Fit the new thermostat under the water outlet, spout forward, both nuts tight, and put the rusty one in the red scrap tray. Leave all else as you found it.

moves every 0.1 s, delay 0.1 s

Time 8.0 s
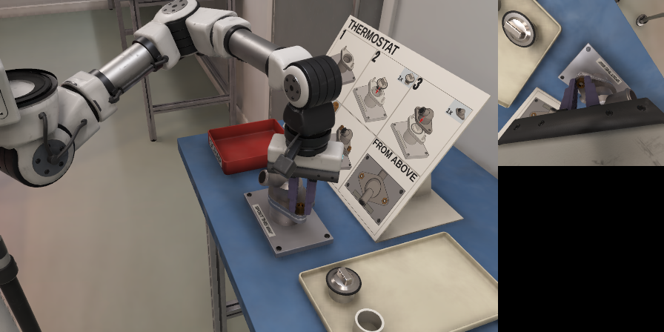C536 R522626388500600500402500520014e467573460

hold
hold
R500500500500495500500
R500500500500475500500
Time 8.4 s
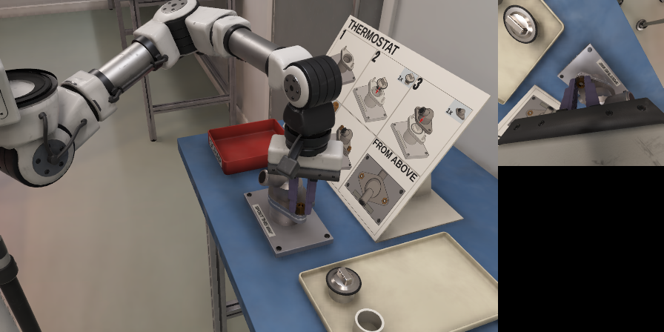C536 R522626388500600500401500515014e467572460

R500500500500454500500
R500500500500444500500
R500500500500442500500
R500500500500442500500
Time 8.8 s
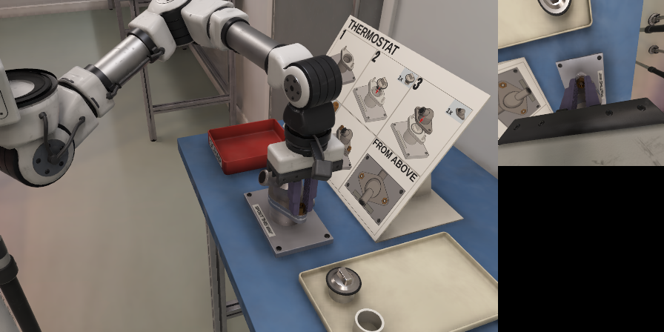C536 R522626388500600500417500444014e465565458

R500500500500442500500
R500500500500442500500
R500500500500442500500
R500500500500443500500
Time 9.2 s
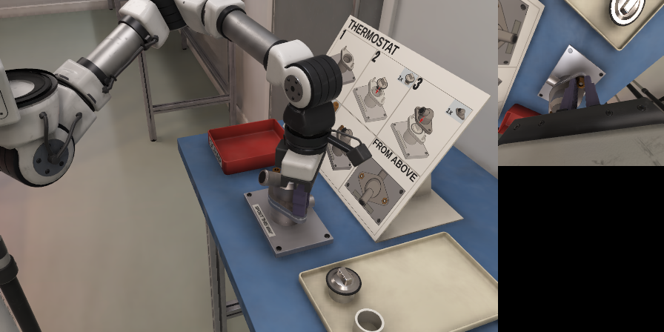C536 R522626388500600500477500403014e463558456

R500500500500443500500
R500500500500442500500
R500500500500442500500
R500500500500442500500
